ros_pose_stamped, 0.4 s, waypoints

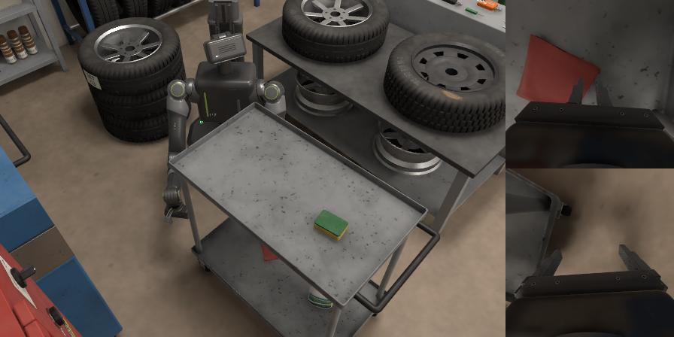R 618 -182 247, 3 8 -100, -15 -99 -9, 110. L 617 217 215, 12 -16 -98, -80 -60 0, 23. Camera 1772 280 2001, -65 -6 -76, -6 100 -3
right_pose: {position: {x: 0.6176, y: -0.1821, z: 0.2473}, orientation: {x: -0.996, y: 0.074, z: -0.012, w: 0.042}}
right_gripper: {position: 0.1100}
left_pose: {position: {x: 0.6168, y: 0.2169, z: 0.2146}, orientation: {x: 0.889, y: -0.446, z: 0.091, w: 0.044}}
left_gripper: {position: 0.0225}

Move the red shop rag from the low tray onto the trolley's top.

right_pose: {position: {x: 0.6177, y: -0.1819, z: 0.2473}, orientation: {x: -0.996, y: 0.074, z: -0.012, w: 0.042}}
left_pose: {position: {x: 0.6289, y: 0.2039, z: 0.2027}, orientation: {x: 0.950, y: -0.301, z: 0.076, w: 0.022}}
